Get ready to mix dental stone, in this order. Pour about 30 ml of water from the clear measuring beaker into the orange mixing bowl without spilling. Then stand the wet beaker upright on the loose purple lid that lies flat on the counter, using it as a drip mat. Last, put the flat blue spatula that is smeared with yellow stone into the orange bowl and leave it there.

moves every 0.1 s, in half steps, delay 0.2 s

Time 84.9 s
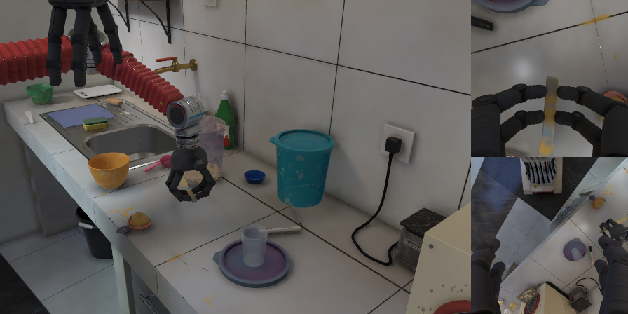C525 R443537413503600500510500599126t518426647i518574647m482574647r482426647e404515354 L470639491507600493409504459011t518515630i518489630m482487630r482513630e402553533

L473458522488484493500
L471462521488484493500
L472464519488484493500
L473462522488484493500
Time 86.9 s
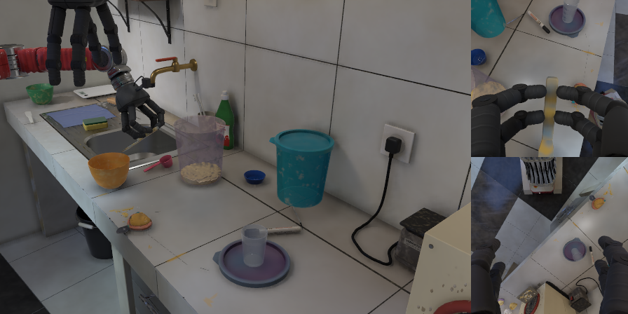C525 R443537413503600500510500599126t518426647i518574647m482574647r482426647e404515354 L441604518551581471448502415011t518515630i518489630m482487630r482513630e334567557

L460494529493496492500e443534484
L458504528495498493500
L459510526497500494500
L463512523497500494500
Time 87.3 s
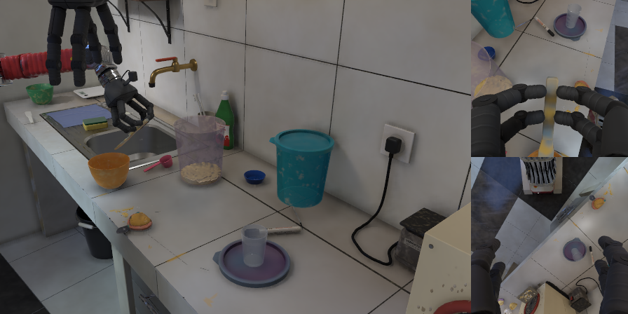C525 R443537413503600500510500599126t518426647i518574647m482574647r482426647e404515354 L433602525558576470452502413011t518515630i518489630m482487630r482513630e321574554

L466512521497500494500
L472512519
L476510515497500496500e476518485
L483508511e481516488
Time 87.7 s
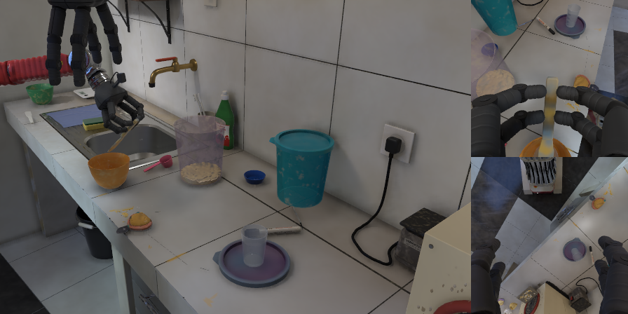C525 R443537413503600500510500599126t518426647i518574647m482574647r482426647e404515354 L425605530561572468452502412011t518515630i518489630m482487630r482513630e311578550

L488506505e490510493
L494502503
hold
hold
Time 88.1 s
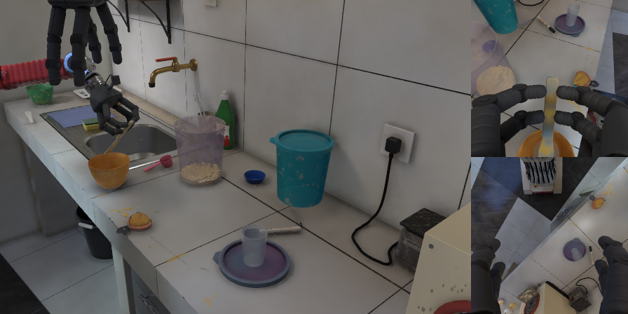C525 R443537413503600500510500599126t518426647i518574647m482574647r482426647e404515354 L421607532562571467452502412011t518515630i518489630m482487630r482513630e307581547

hold
L498500499
L498504499
L497512501
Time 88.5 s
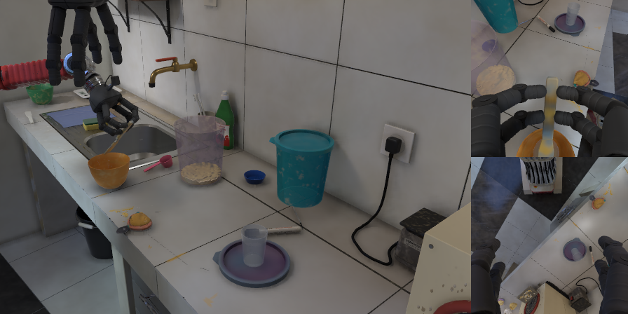C525 R443537413503600500510500599126t518426647i518574647m482574647r482426647e404515354 L421607532562571467452502412011t518515630i518489630m482487630r482513630e307581547

L496518503
L495524502
L495528502
L496528503
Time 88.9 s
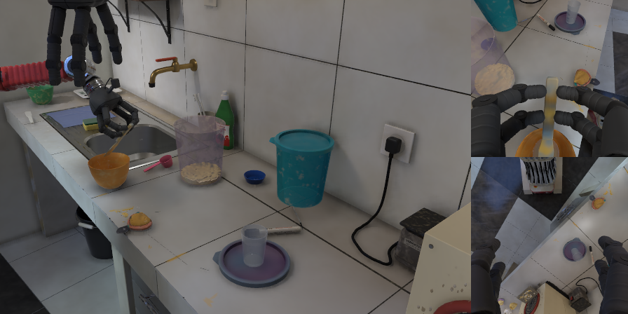C525 R443537413503600500510500599126t518426647i518574647m482574647r482426647e404515354 L421610533562571467452502412011t518515630i518489630m482487630r482513630e307581547

L498528504e500512496
L498528504
L496528503
L495528504
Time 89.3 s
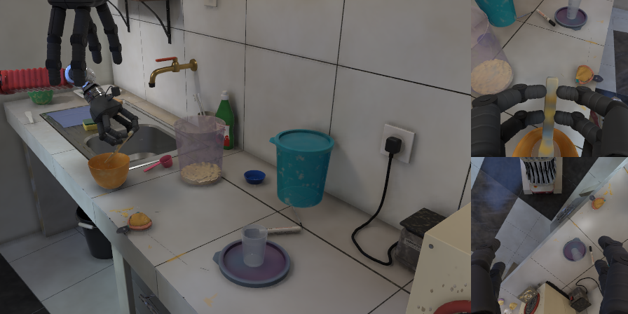C525 R443537413503600500510500599126t518426647i518574647m482574647r482426647e404515354 L421616533562571467452501412011t518515630i518489630m482487630r482513630e306582546

L495528504502500501500
L495528504
L496528503
L496524503e500512496
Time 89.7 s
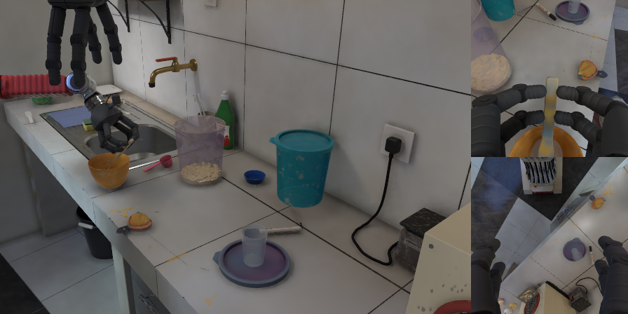C525 R443537413503600500510500599126t518426647i518574647m482574647r482426647e404515353 L420623534562571467452502412011t518515630i518489630m482487630r482513630e305584546

L496520503
L497514501
L497508501
L497502501
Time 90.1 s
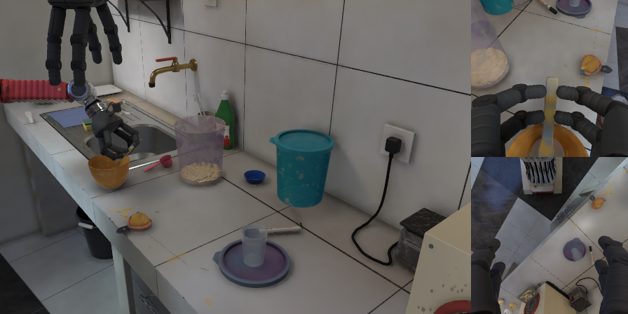C525 R443537413503600500510500599126t518426647i518574647m482574647r482426647e404515353 L419628534562571467452502412011t518515630i518489630m482487630r482513630e305585545

hold
hold
hold
L500498500
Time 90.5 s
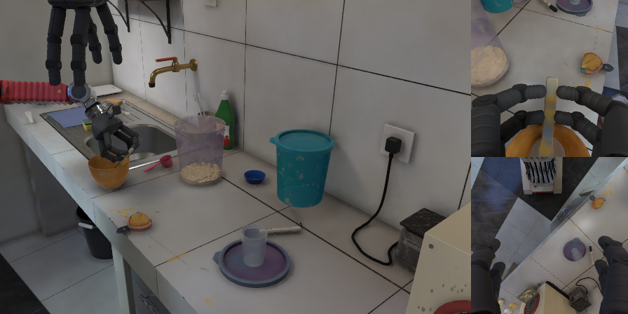C525 R443537413503600500510500599126t518426647i518574647m482574647r482426647e404515353 L419630534562571468452502412011t518515630i518489630m482487630r482513630e305586545

hold
hold
L498500499
hold
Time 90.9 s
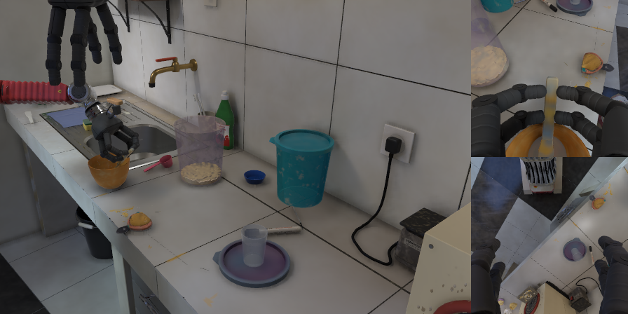C525 R443537413503600500510500599126t518426647i518574647m482574647r482426647e404515353 L419630534562571468452502412011t518515630i518489630m482487630r482513630e305585545

L498502499
L498500499
L498500499
L498500499
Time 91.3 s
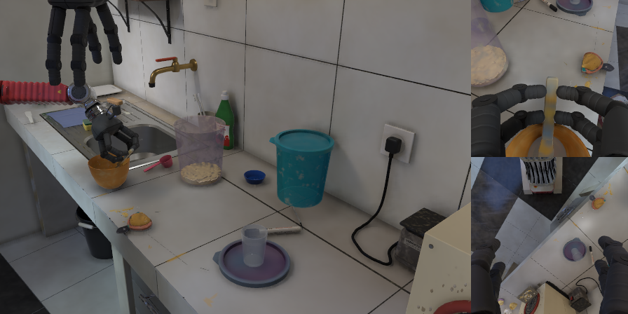C525 R443537413503600500510500599126t518426647i518574647m482574647r482426647e404515353 L419630534562571467452502412011t518515630i518489630m482487630r482513630e305586545

L498502499
hold
L497500501
L497500501
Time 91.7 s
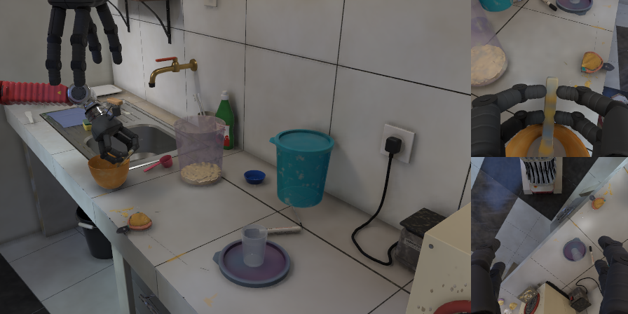C525 R443537413503600500510500599126t518426647i518574647m482574647r482426647e404515354 L419631534562571468452502412011t518515630i518489630m482487630r482513630e305586545

L497502501
L500502500
L498500499
L498500499
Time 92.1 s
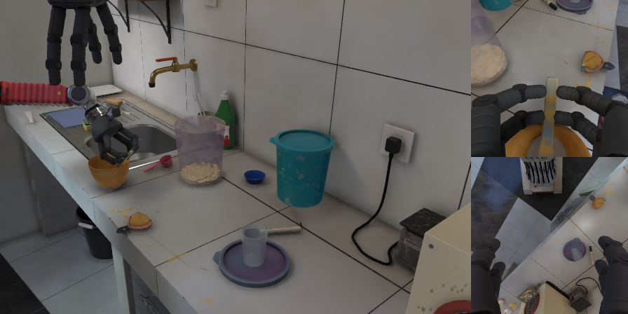C525 R443537413503600500510500599126t518426647i518574647m482574647r482426647e404515354 L419632534562571468452502412011t518515630i518489630m482487630r482513630e305586545

hold
L497502501
hold
L500502500
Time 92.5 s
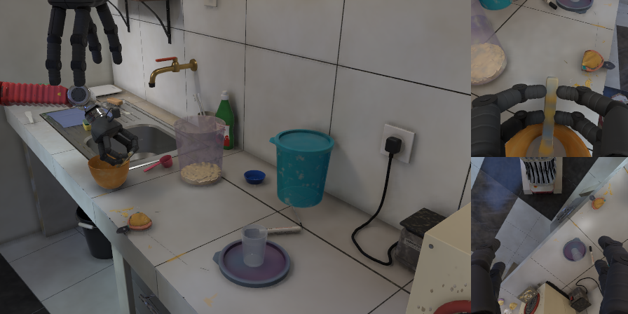C525 R443537413503600500510500599126t518426647i518574647m482574647r482426647e404515353 L419632534562571468452502412011t518515630i518489630m482487630r482513630e305586545

hold
L500498500
hold
hold
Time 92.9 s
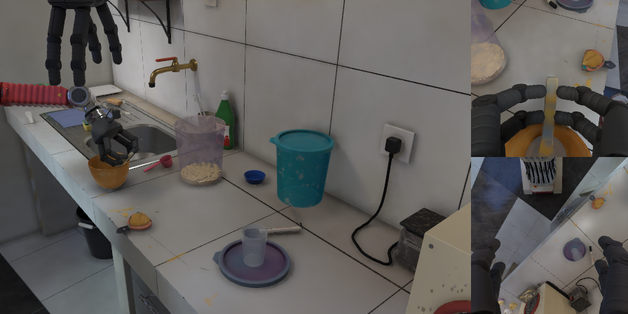C525 R443537413503600500510500599126t518426647i518574647m482574647r482426647e404515353 L419633534562571467452502412011t518515630i518489630m482487630r482513630e305586545

Lt500498499i500502499m500503499r500497499
Lt500499500i500501500m500501500r500499500
Lt500501500i500499500m500499500r500501500
hold
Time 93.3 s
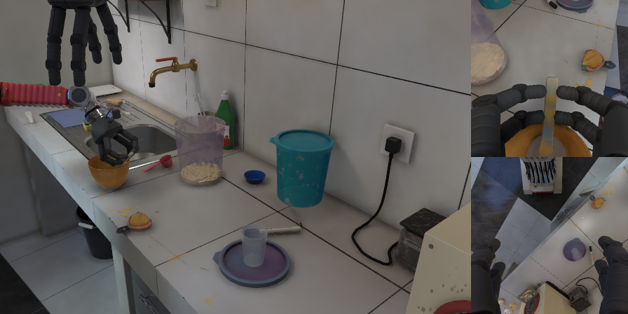C525 R443537413503600500510500599126t518426647i518574647m482574647r482426647e404515353 L419633534562571468452502412011t518515630i518489630m482487630r482513630e305586545

Lt500502500i500499500m500499500r500501500
Li500499500m500499500r500501500
Lt500505500i500495500m500495500r500505500
Lt500508501i500490500m500491500r500509500
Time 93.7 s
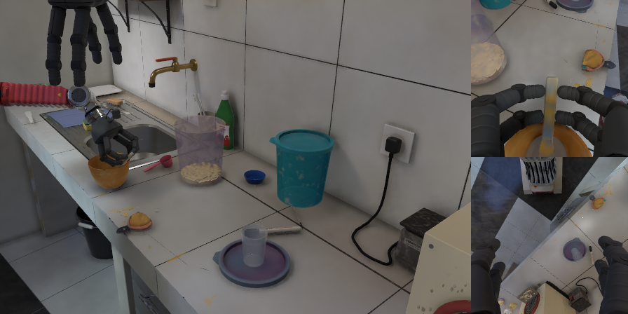C525 R443537413503600500510500599126t518426647i518574647m482574647r482426647e404515353 L419633534562571468452502412014t518517630i518487631m482485631r482515630e305586545

Lt500510500i500487500m500489500r500511500
Lt500506500r500508500
hold
hold
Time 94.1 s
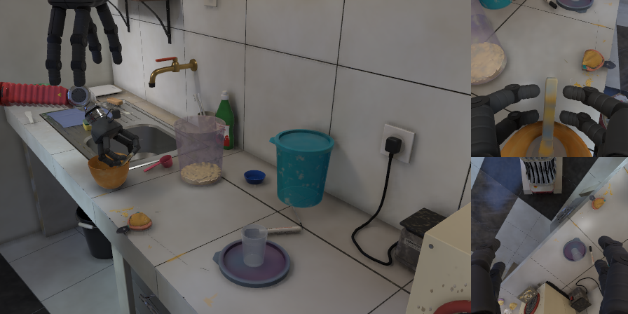C525 R443537413503600500510500599126t518426647i518574647m482574647r482426647e404515353 L419633534562571468452502412030t518524631i518479631m482478631r482523631e305586545

hold
hold
hold
hold
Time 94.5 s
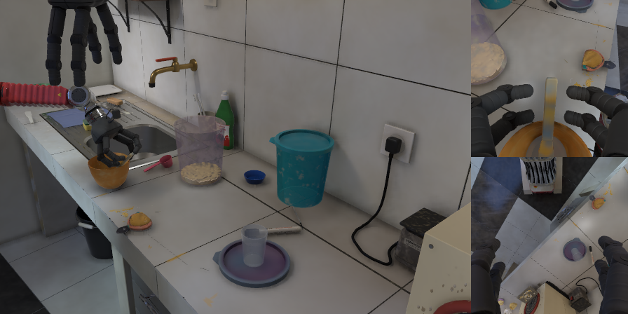C525 R443537413503600500510500599126t518426647i518574647m482574647r482426647e404515353 L419633534562571468452502412038t518527631i518473631m482473631r482527631e305586545

L497492501t500503500i500497500m500497500r500503500
L497486501t500506502i500494502m500494502r500506502
L496476503t500509506i500491506m500491506r500509506
L494468503t500509510i500490510m500490510r500510510e496500498
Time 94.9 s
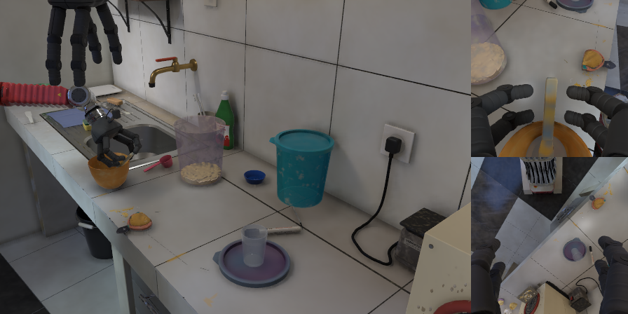C525 R443537413503600500510500599126t518426647i518574647m482574647r482426647e404515353 L419632534562571468452502412039t518528631i518472631m482473631r482528631e305586545

L493462505t500510513i500489513m500492512r500508512
L494456503t500511510i500489510m500489510r500511510
L497450501t500511505i500489505m500489506r500511506
L500450500t501511501i500490501m500488502r500512502
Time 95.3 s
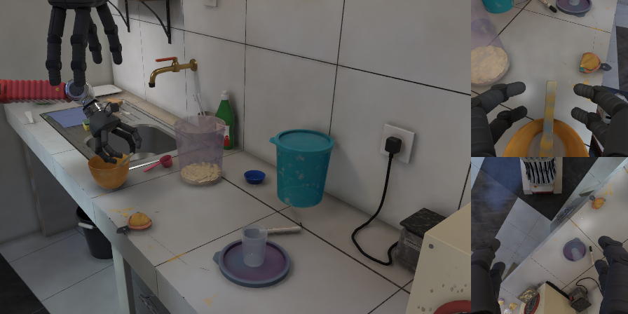C525 R443537413503600500510500599126t518426647i518574647m482574647r482426647e404515354 L418627535562571468452502412064t518539641i518460641m482461641r482540641e303585544

L500446500t501511500i500489500m500489500r500511500e504490505
L499444497501500503500t500511500i500489500m500488500r500511500e504492505
L498444495t500511500i500488500m500488500r500512500
L498446495503502504500t500510500i500489500m500488500r500512500
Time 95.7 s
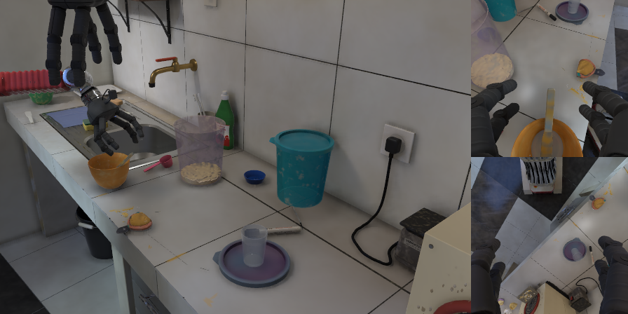C525 R443537413503600500510500599126t518426647i518574647m482574647r482426647e404515354 L417617535562572468452502412091t519554647i518447646m482447647r482553646e303582545

L499448493502502505500t500508501i500489500m500489500r500511500
L500446491502500505500t500507501i500490500m500491500r500510500
L500444491503500506500t500506500i500494500e517488511
L498442490503500506500t500505499m500498500
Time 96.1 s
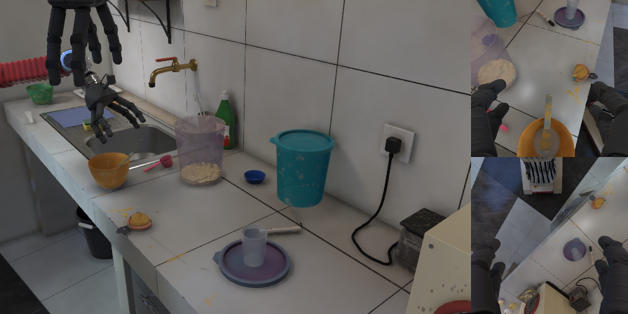C525 R443537413503600500510500599126t518426647i518574647m482574647r482426647e404515353 L417606534560574468451502413119t519567647i518432646m482431647r482568647e305579547

L503442490503500506500
L505444487505500507500
L507446483505500507500
L507446483504500509500
